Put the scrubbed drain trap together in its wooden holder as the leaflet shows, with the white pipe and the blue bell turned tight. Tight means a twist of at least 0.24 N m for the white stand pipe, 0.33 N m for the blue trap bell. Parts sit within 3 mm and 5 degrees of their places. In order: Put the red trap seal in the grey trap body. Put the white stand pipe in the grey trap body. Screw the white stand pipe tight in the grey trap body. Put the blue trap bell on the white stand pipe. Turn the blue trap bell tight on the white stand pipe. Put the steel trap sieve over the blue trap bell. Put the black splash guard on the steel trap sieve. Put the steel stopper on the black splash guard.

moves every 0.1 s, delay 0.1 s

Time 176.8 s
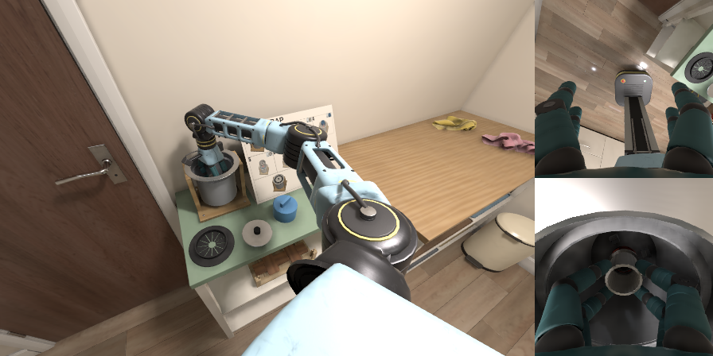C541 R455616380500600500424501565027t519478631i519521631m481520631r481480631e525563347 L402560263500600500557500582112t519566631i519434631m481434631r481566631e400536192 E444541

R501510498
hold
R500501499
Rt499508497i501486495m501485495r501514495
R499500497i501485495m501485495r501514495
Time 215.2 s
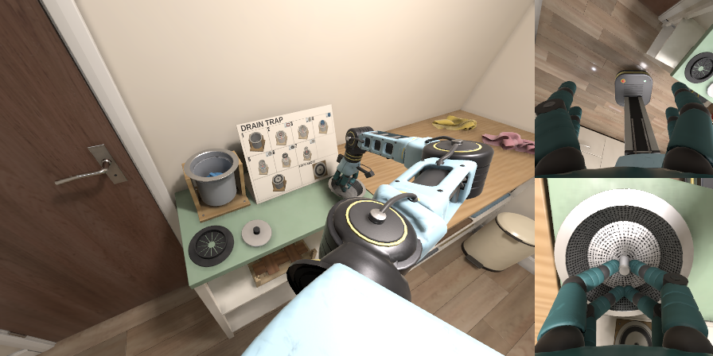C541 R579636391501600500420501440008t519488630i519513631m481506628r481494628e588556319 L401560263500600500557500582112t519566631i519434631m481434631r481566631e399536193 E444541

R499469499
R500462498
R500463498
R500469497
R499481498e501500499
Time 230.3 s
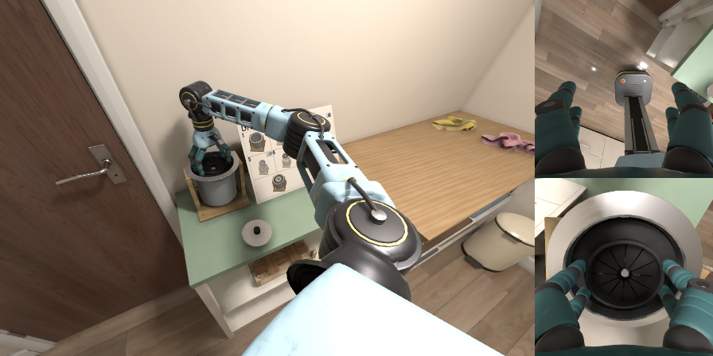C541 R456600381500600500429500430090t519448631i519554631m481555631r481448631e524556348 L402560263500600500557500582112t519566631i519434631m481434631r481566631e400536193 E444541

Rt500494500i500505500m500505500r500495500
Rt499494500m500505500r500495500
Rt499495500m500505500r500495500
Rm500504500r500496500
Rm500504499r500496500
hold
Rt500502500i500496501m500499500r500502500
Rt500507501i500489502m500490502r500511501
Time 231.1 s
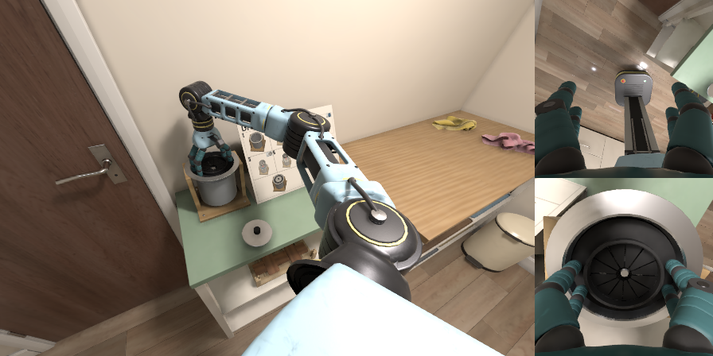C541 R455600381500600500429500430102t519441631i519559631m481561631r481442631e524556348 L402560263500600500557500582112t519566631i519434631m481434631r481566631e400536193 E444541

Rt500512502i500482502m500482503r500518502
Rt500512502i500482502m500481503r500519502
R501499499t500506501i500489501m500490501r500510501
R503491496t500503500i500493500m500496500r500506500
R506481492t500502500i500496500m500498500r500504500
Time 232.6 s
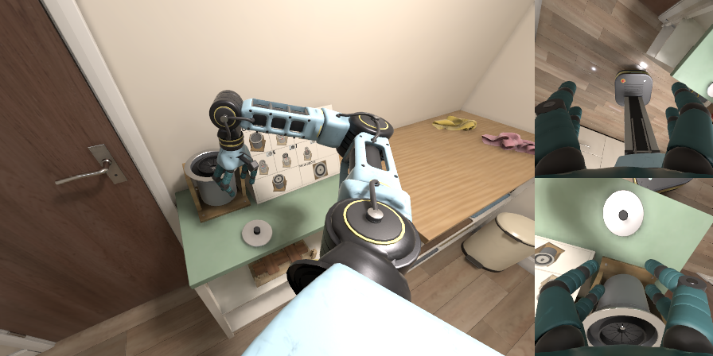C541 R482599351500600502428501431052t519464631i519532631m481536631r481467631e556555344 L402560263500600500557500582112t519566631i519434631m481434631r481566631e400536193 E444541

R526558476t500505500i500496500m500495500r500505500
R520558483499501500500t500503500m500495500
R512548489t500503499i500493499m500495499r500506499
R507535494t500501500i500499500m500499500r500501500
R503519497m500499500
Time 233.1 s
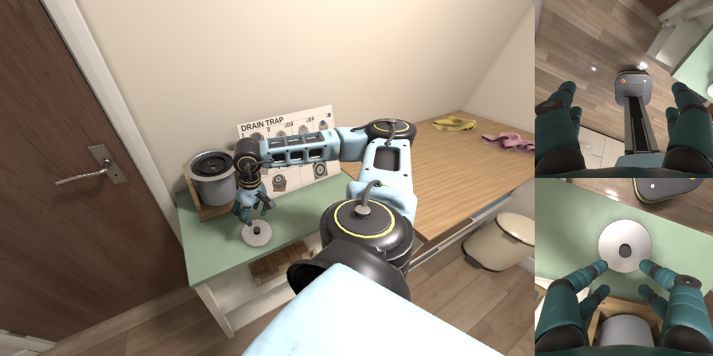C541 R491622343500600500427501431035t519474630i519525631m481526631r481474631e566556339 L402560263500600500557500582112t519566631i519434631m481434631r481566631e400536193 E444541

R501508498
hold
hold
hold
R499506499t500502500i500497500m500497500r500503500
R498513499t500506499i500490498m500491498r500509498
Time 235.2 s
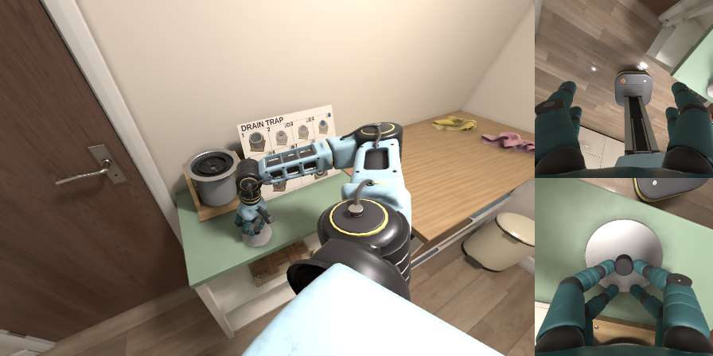C541 R490636343500600500427500431019t519483632i519518632m481515631r481486631e563558340 L402560263500600500557500582112t519566631i519434631m481434631r481566631e400536193 E444541

hold
Rt500505499i500494498m500497498r500504498
Rt500509497i500486495m500491495r500509495
Rt500514495i500479492m500485492r500516492
Rm500486493r500514493
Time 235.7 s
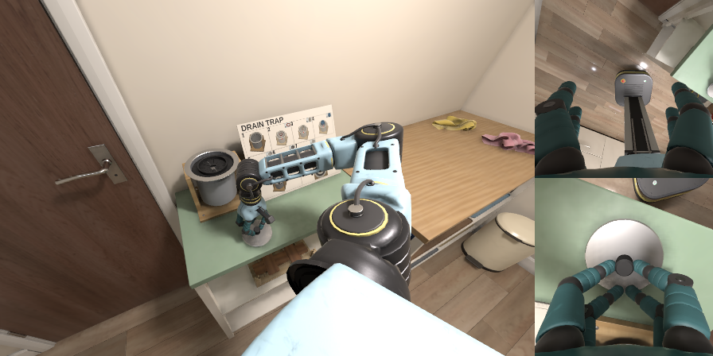C541 R491636343500600500427500431017t519484631i519517631m481508628r481494629e564558340 L402560263500600500557500582112t519566631i519434631m481434631r481566631e400536193 E444541

Rm500489495
R500499499t500509497i500486495m500495498r500505498
Rt500505498i500491497m500499500r500501500
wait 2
R500491499
R500482499
R500469499
R500462498
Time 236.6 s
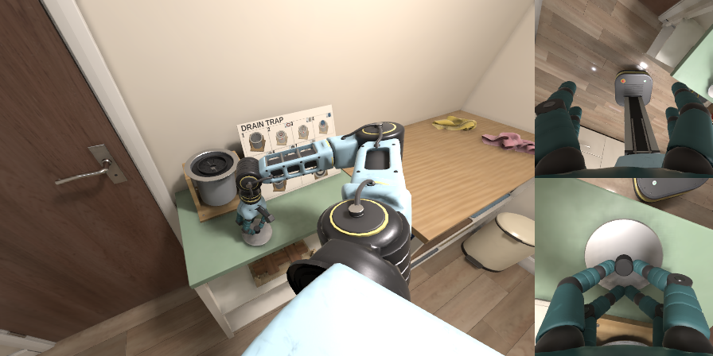C541 R490634343500600500427500431017t519484631i519517631m481508629r481494629e564558340 L402560263500600500557500582112t519566631i519434631m481434631r481566631e400536193 E444541

R500463498t500508498i500489496m500496498r500504498
R500470498t500509497i500487495m500494497r500505497
R500481498t500510497i500485495m500493497r500507497
Rt500511496i500483494m500491496r500509496
Rt500512496i500481493m500489495r500510495
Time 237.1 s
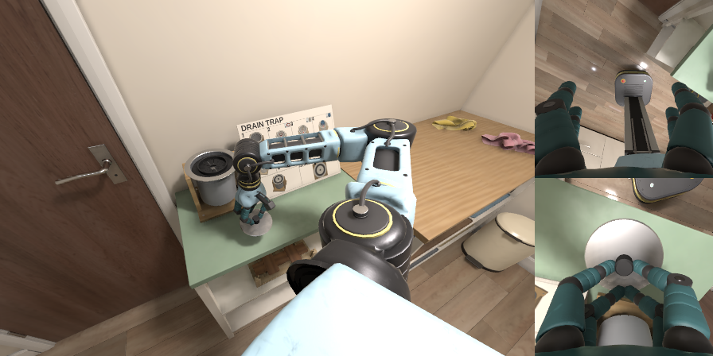C541 R490620343500600501427500431017t519484631i519517631m481507628r481495628e566556339 L402560263500600500557500582112t519566631i519434631m481434631r481566631e400536193 E444541

Rt500513495i500480491r500511494
hold
hold
R500492499
R500482500
R498468502
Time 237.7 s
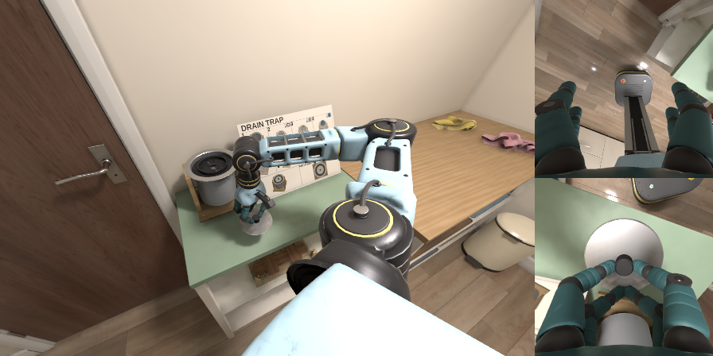C541 R490619342500600500427500431016t519484631i519517631m481506628r481495628e566556339 L402560263500600500557500582112t519566631i519434631m481434631r481566631e400536193 E444541

R496456504
R491447509
R486443515
R480443521e469498514
R474446526e461495517 Le500500500
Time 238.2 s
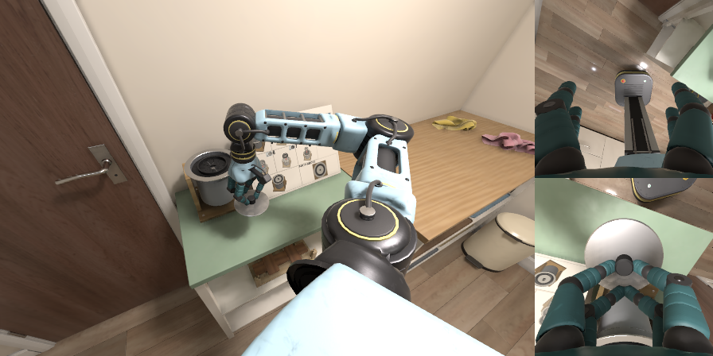C541 R487599347500600500427500431016t519484631i519517631m481506628r481495628e564555340 L402560263500600500557500582112t519566631i519434631m481434631r481566631e400536193 E444541

R468453531e455492516
R464462535e451492515
R461474540
R459485544
R458497546501500500500
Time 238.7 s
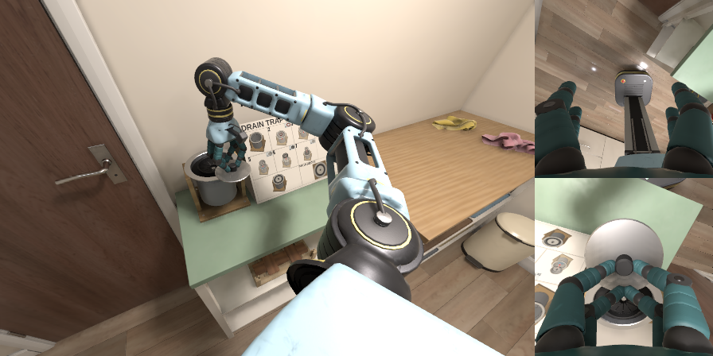C541 R473582361500600499427500431016t519484631i519517631m481506628r481495628e546552347 L402560263500600500557501582112t519566631i519434631m481434631r481566631e400536193 E444541

R457506546
R459515544
R462522539
R471524530
R481523519
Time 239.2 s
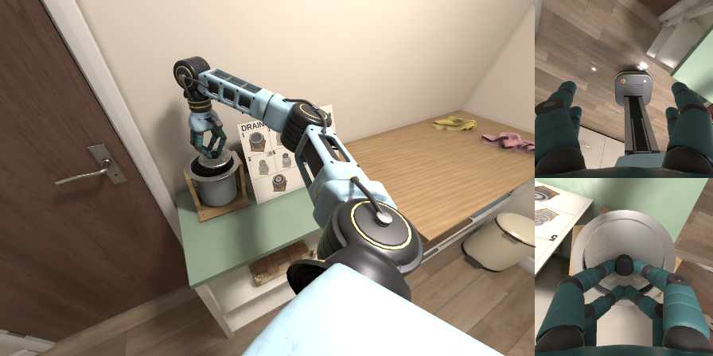C541 R456587380501600498427499431016t519484631i519517631m481506628r481495628e524551347 L402560263500600500557501582112t519566631i519434631m481434631r481566631e400536193 E444541

R491516510
hold
hold
hold
hold
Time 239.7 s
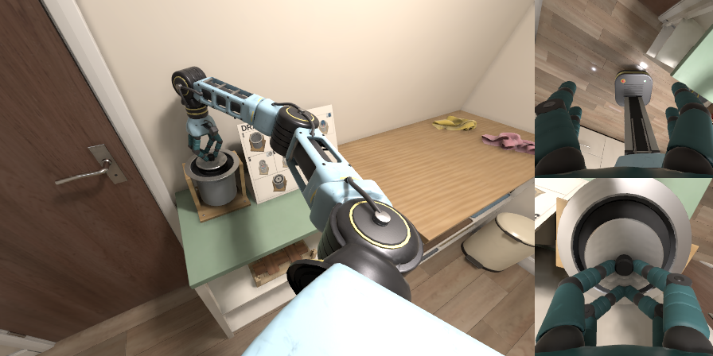C541 R452592384500600500427500431016t519484631i519517631m481506628r481495628e517553346 L402560262500600500557500582112t519566631i519434631m481434631r481566631e400536193 E444541

R501500498
R502502497
R503505497
R503508498
R502508499
R500507499
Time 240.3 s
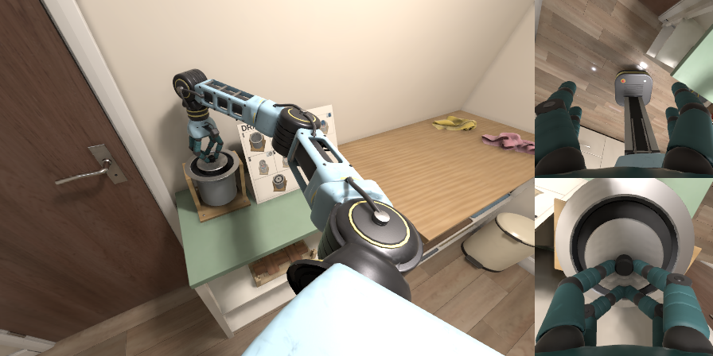C541 R453594384500600500427500431016t519484631i519517631m481506628r481495628e518553347 L402560263500600500557500582112t519566631i519434631m481434631r481566631e400536193 E444541

R500505498
hold
hold
hold
R500500499
R500497500
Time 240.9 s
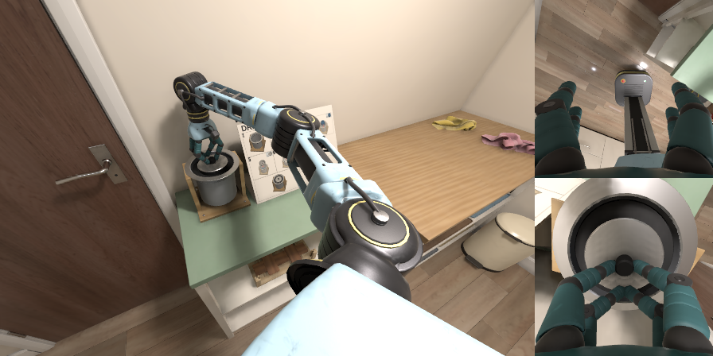C541 R452595384501600500427501431016t519485630i519517631m481506628r481495628e518554347 L402560263500600500557500582112t519566631i519434631m481434631r481566631e400536193 E444541

R499496500
hold
R499499498
R500502497
R500505497
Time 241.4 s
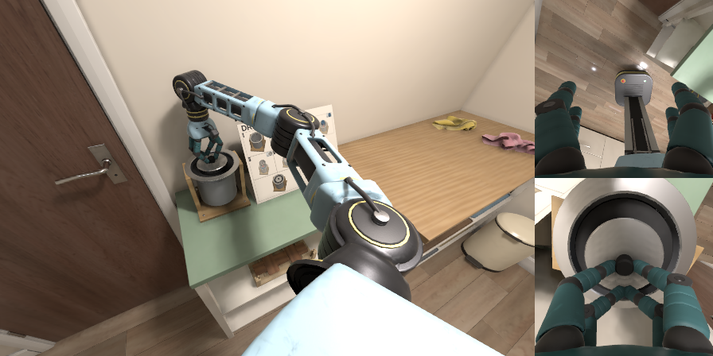C541 R452594384500600500427500431016t519485630i519517631m481506628r481495628e518553347 L402560263500600500557500582112t519566631i519434631m481434631r481566631e400536193 E444541

R501505498
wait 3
R500502498t500509497i500485495m500491496r500508496
Rt500503499i500494499m500497499r500503499
Rt500499500i500501500m500501500r500499500
Rt500498500i500503500m500503500r500497500
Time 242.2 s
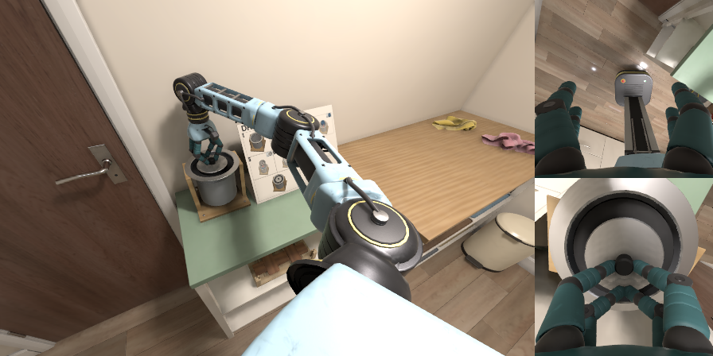C541 R452596384500600500427500431016t519485630i519517630m481506628r481495628e518554347 L402560263500600500557500582112t519566631i519434631m481434631r481566631e400536193 E444541

Rt500496500i500505500m500505500r500495500
R501501499t500491500i500511500m500514501r500486501
R501501499t500489501i500512501m500514502r500485502
Rt500489501i500513501m500512502r500487502
Rt500491501i500510501
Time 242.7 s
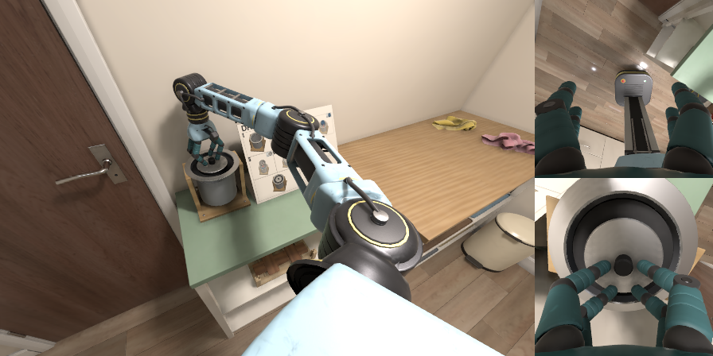C541 R452596384500600500427500431033t519476630i519525630m481519630r481481630e518554347 L402560263500600500557500582112t519566631i519434631m481434631r481566631e400536193 E444541

Rt500493501i500508501r500496501
Rt500500501i500499500m500499500r500500501
Rt500508499i500489498m500491498r500508498
R501500499t500513497i500480496m500484495r500515495
R501495499t500515496i500479494m500482493r500517493
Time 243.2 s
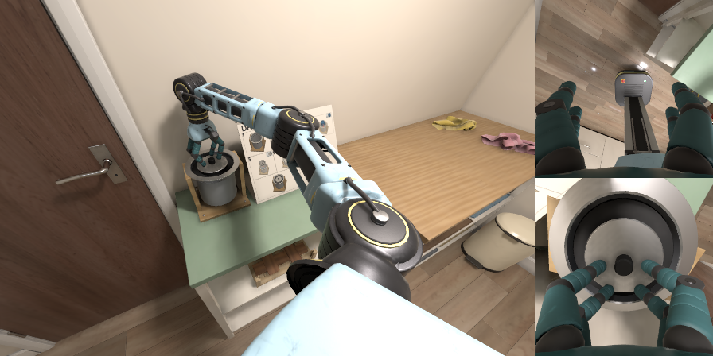C541 R452596384501600500427501431036t519474631i519526630m481520630r481481630e518554347 L402560263500600500557500582112t519566631i519434631m481434631r481566631e400536193 E444541

R501489499t500499501i500502502m500508502r500492502
R501483499t500493503i500509503
R501483498t500492503i500511504
R501488498t500497501i500506502
Ri500502500
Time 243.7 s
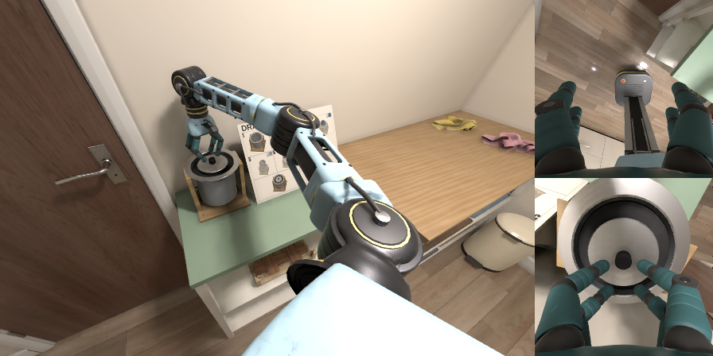C541 R452591384500600500427500431034t519474632i519525631m481523631r481477631e517553347 L402560263500600500557500582112t519566631i519434631m481434631r481566631e400536193 E444541

hold
Ri500499499
hold
hold
R502488496t500489500i500511500m500512500r500488500
R505477494t500477500i500523500m500524500r500476500
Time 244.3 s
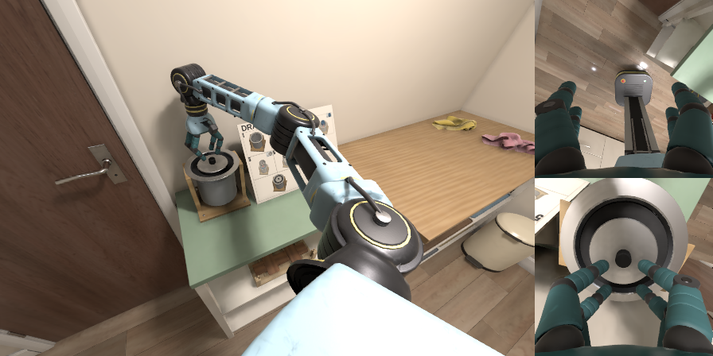C541 R452590384500600500427500431035t519474631i519525631m481525631r481476631e517552347 L402560263500600500557500582112t519566631i519434631m481434631r481566631e400536193 E444541

R514468488t500467500i500534500m500534500r500466500
R525466482t500472500i500530500m500531500r500470500
R539470475i500523499m500523499r500477499
R551474472t500490499
R559481472
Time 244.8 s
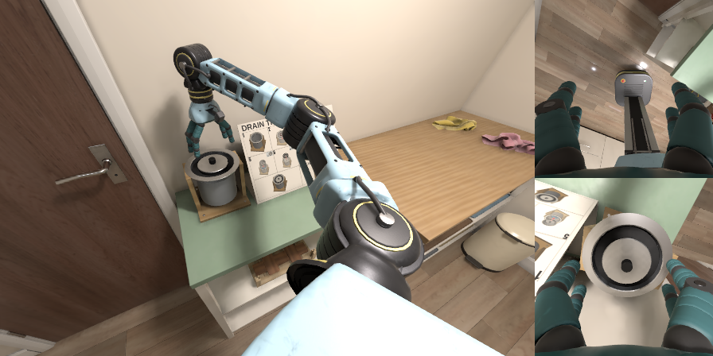C541 R461578378500600501427501431109t518438632i519562631m481563632r481438632e525549348 L402560263500600500557500582112t519566631i519434631m481434631r481566631e400536193 E444541

R561486473
R559491476
R553494479
R541496484
R529498489
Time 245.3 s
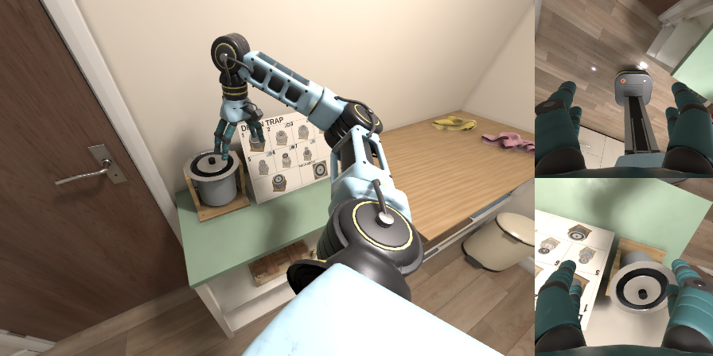C541 R485573368499600501427501431112t518434631i519566631m481566631r481434631e549551346 L402560263500600500557500582112t519566631i519434631m481434631r481566631e400536193 E444541

R516499494
R507499496
hold
hold
hold
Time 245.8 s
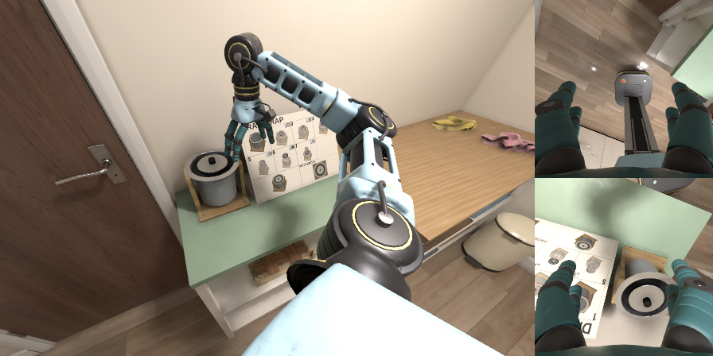C541 R490573366500600500427500431112t518434631i519566631m481566631r481434631e556551344 L402560263500600500557500582112t519566631i519434631m481434631r481566631e400536193 E444541

hold
hold
hold
hold
hold
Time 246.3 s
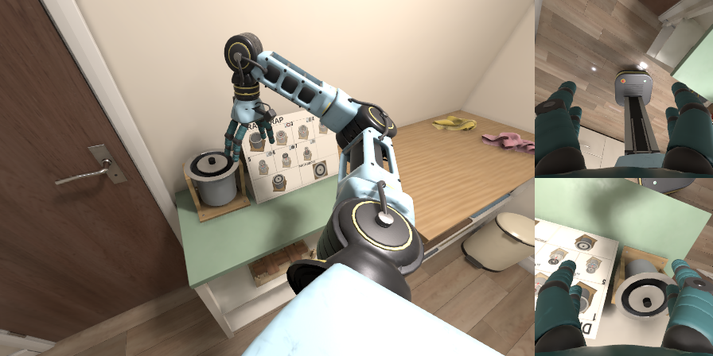C541 R490573366500600500427500431112t518434631i519566631m481566631r481434631e555551344 L402560263500600500557500582112t519566631i519434631m481434631r481566631e400536193 E444541

hold
